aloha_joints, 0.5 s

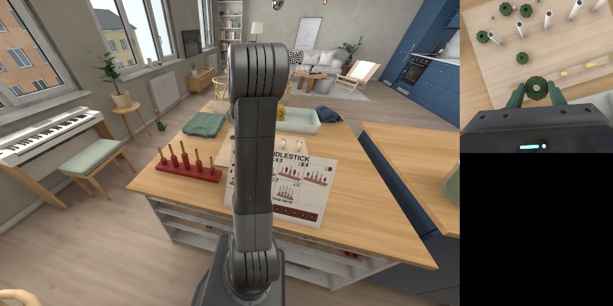R joints -19 30 90 -15 44 -139, 600 78 175, 34 -7 -94, -21 -98 0, 48. Torso joints 455. Base. Head 15 40. Camera -86 22 666, 74 19 -65, 25 -97 0
[-0.333, 0.524, 1.566, -0.262, 0.762, -2.428, 0.44, 0.455, 0.000, 0.000, 0.000, 0.256, 0.700]

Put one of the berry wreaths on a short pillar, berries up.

[-0.570, 0.412, 1.569, -0.282, 0.904, -2.310, 0.37, 0.455, 0.000, 0.000, 0.000, 0.253, 0.700]
